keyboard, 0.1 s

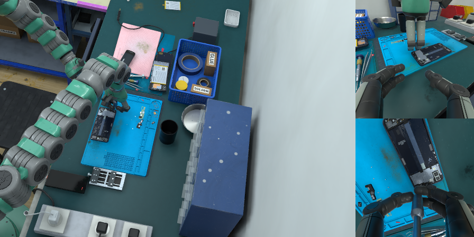R -61 1492 971, 0 100 0, -87 0 50, 0, tips 0 -10 129, 12 7 131, -12 9 131. L -158 1479 1041, 66 52 -55, -64 0 -77, 40, tips 0 29 145, 12 -28 146, -12 -28 147. Camera 1531, 11 84 53, 99 -13 0

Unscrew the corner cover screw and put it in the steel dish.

R> d1 r1 w1 q8 x1
